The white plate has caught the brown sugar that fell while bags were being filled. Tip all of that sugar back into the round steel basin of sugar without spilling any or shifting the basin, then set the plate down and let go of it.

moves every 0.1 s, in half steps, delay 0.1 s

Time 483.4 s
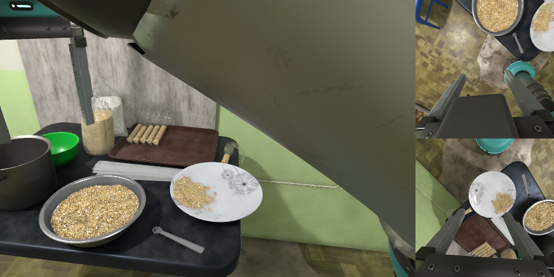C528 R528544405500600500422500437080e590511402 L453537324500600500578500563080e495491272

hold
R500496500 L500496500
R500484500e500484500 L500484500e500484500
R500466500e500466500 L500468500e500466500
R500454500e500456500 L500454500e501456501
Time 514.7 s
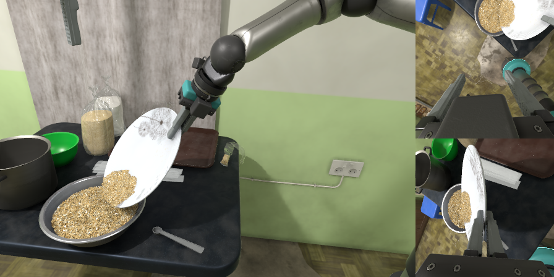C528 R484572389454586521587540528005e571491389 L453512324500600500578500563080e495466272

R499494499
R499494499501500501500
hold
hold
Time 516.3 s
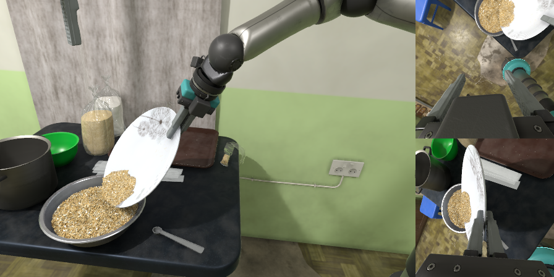C528 R484572389454586522588539528005e571491388 L453512324500600500578500563080e495466272

hold
hold
R497494500
R497492500501500501500
R496492499
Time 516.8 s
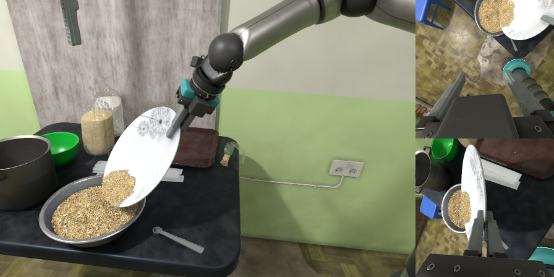C528 R483572389454586522588539528005e571491388 L453512324500600500578500563080e495466272

R496492499501500501500
R496492499501500501500
R494492497503500500500
R494490497
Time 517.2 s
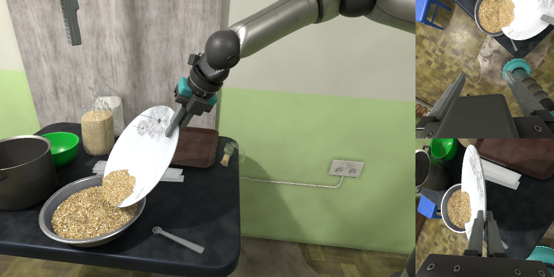C528 R483571388456587522588537528005e570491387 L453512324500600500578500563080e495466272

R493490499503500500500
R493490502503498500500
R492492500503498500500
R493490502504498501500
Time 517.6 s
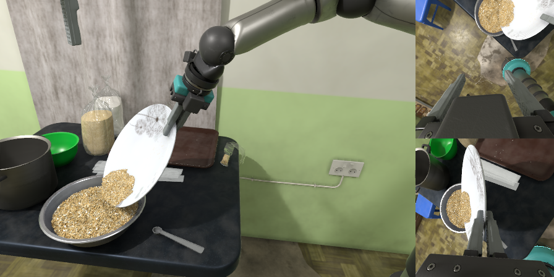C528 R481570388458588523589534530005e568492385 L453512324500600500578500563080e495466272

R493490502504498501500
R493490502504496501500
R494492500503496500500
R493492502503498500500
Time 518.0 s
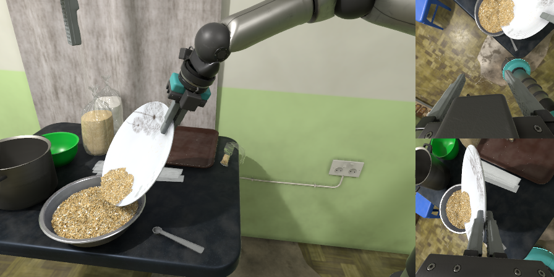C528 R480568388460588525589532533005e567492384 L453512324500600500578500563080e495466272

R493490502504498498500
R494490500
R494492500504498501500
R493492502504496501500
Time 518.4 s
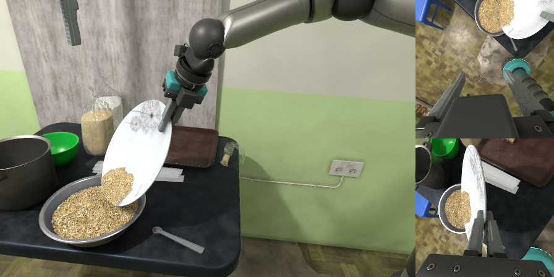C528 R479567388462589526589528534005e566493382 L453512324500600500578500563080e495466272

R493492502503496500500
R492490500503498500500
R494490500506498500500
R493490499504496501500
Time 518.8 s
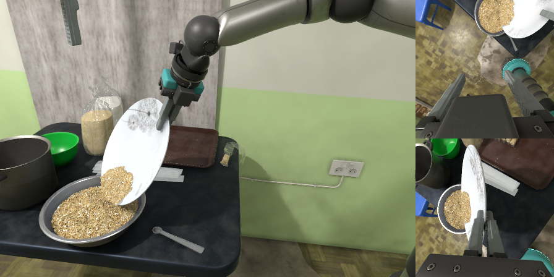C528 R478566389463589527589526537005e564493381 L453512324500600500578500563080e495466272

R493490502504496501500
R493492502503498500500
R494492500504498498500
R493492499504496501500e494514494
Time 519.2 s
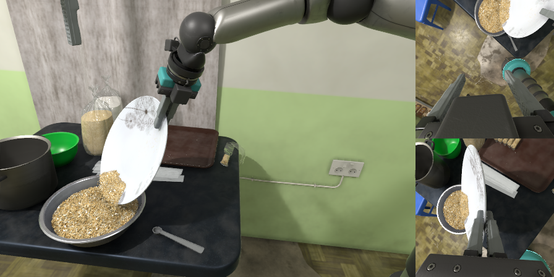C528 R476565389465589528589522540005e563494379 L453512324500600500578500563080e495466272

R493492502504496501500 Le500500500
R494492503503498500500
R494488500504498501500
R497498494503498500500
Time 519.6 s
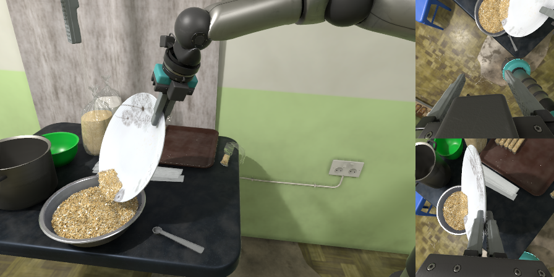C528 R475564389466589530588520543005e562495377 L453512324500600500578500563080e495466272

R494492500504498501500
hold
R497494500501498501500
hold
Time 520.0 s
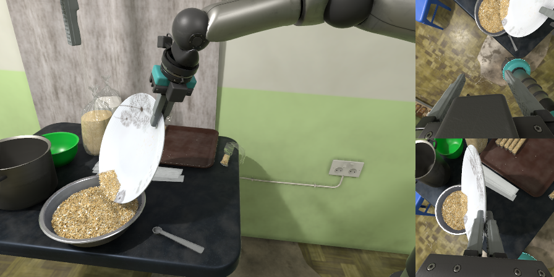C528 R475564389466589531588518544005e561495376 L453512324500600500578500563080e495466272

hold
R499496499503500503500
hold
hold
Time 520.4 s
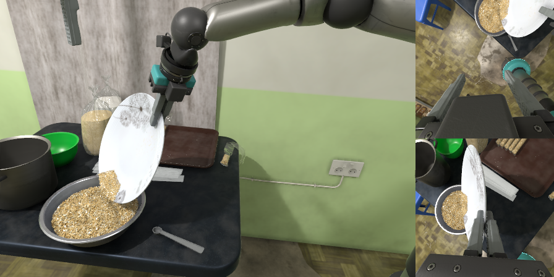C528 R474564388467589531588517545005e560496375 L453512324500600500578500563080e495466272

hold
R499496501
hold
hold
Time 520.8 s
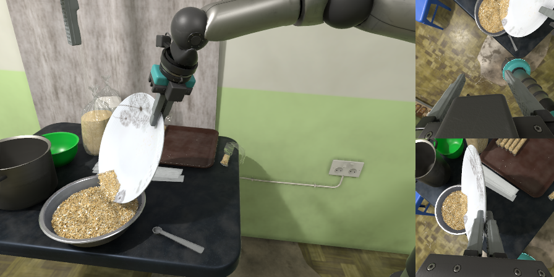C528 R474563389467589531588517545005e560496375 L453512324500600500578500563080e495466272

hold
hold
hold
hold
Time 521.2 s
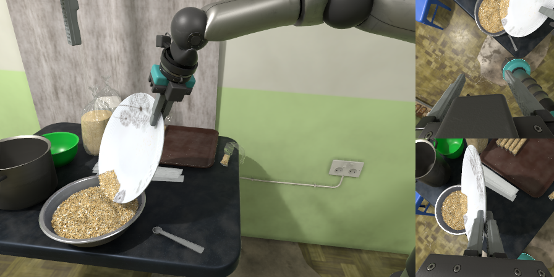C528 R474564389467589531588517545005e560496375 L453512324500600500578500563080e495466272

hold
hold
hold
hold
hold
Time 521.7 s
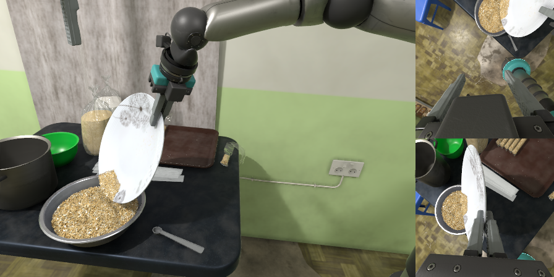C528 R474564389467589531588517545005e560496375 L453512324500600500578500563080e495466272

hold
hold
R497496500501498501500
R497496500501496501500
R496494499501496501500
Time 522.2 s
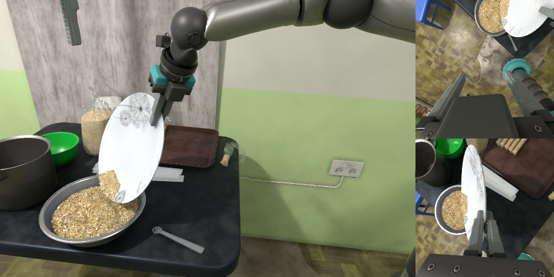C528 R474563389467589531588517545005e560496375 L453512324500600500578500563080e495466272

R496494502503496503500
R494494500504494501500
R494494500504494501500
R493492499504492501500
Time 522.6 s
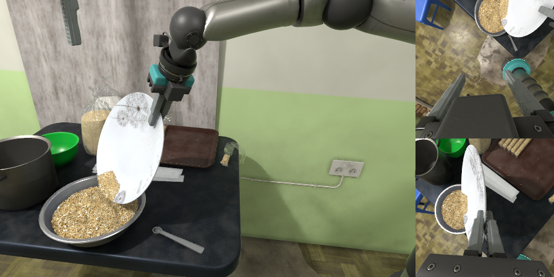C528 R474563389466589531586515549005e560496375 L453512324500600500578500563080e495466272

R493492499504492501500
R493494499504492501500
R493494499504492501500
R493492499504492501500
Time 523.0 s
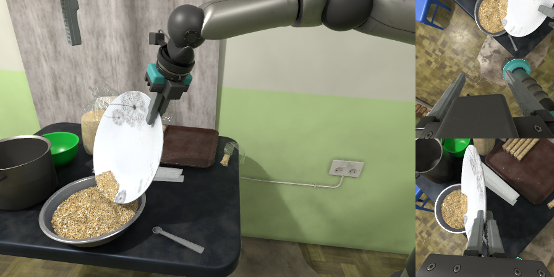C528 R472562388465588532583514554005e559497374 L453512324500600500578500563080e495466272

R493492499504492501500
R493494499504492501500
R493494499504492501500
R493492499504492501500
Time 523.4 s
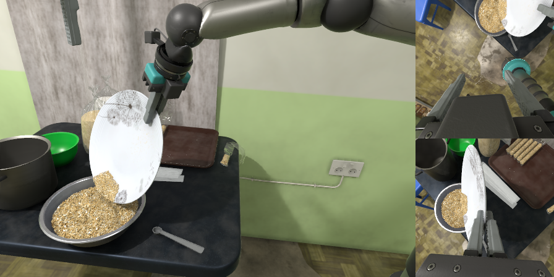C528 R471562388464588532579511560005e559497373 L453512324500600500578500563080e495466272

R493492499506492503500
R494494497504492504500
R493494496503492503500
R493492496504492501500
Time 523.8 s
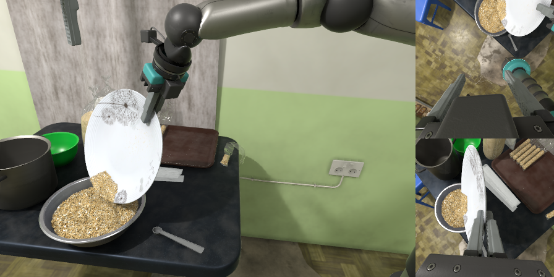C528 R470561388463587532576509564005e559497373 L453512324500600500578500563080e495466272

R493492496504492501500
R494492497504492501500
R494494497504492501500
R493494496506492503500
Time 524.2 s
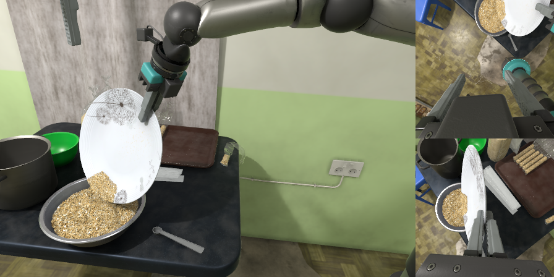C528 R468560387461586532571506570005e558497372 L453512324500600500578500563080e495466272

R493494496504492504500
R494494497503492503500
R493494499504492501500
R494494497504494501500
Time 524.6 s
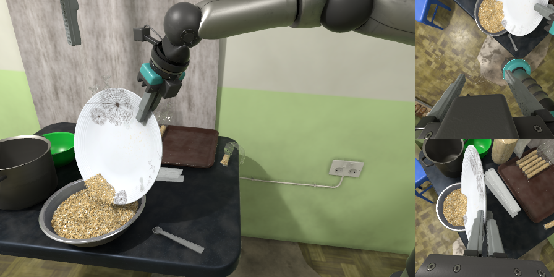C528 R467560386459585532567504574005e558497372 L453512324500600500578500563080e495466272

R494494497503494503500
hold
R497496500502498504500
R497496497503498503500
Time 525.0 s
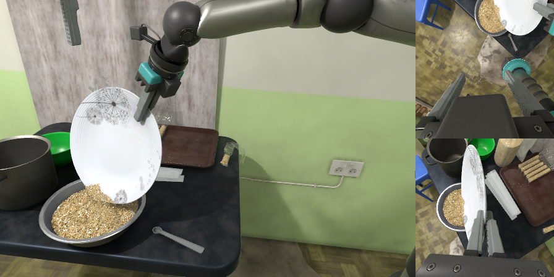C528 R466559386458585532563503577005e558497372 L453512324500600500578500563080e495466272

R499496499501498501500
hold
hold
hold
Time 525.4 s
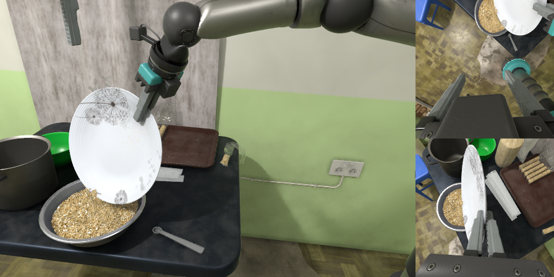C528 R466559386458585532562502578005e558497372 L453512324500600500578500563080e495466272

hold
hold
hold
hold
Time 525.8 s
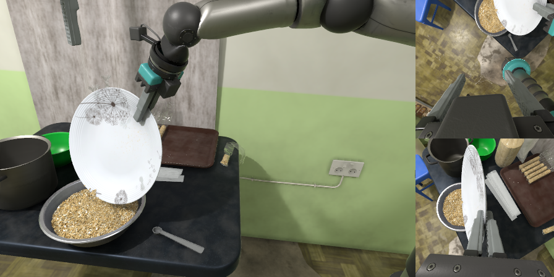C528 R466559386458585532562502578005e558497372 L453512324500600500578500563080e495466272

hold
hold
R497494500500498503500
R497494500501496501500
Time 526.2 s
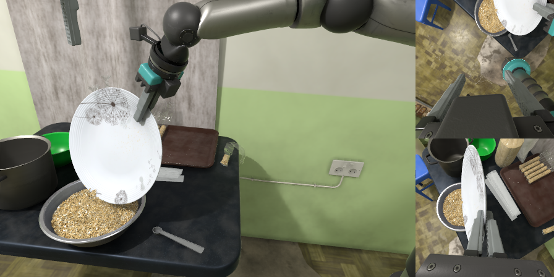C528 R466559386458585532562502578005e558497372 L453512324500600500578500563080e495466272

R494494500503496503500
R493496499504494501500
R492494500504490501500
R492492500504490501500
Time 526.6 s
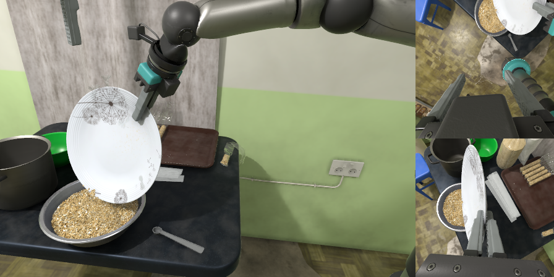C528 R465559386457584532559500580005e558498371 L453512324500600500578500563080e495466272

R492490503506490503500
R492492500506488503500
R492492500506488503500
R490492499506488500500
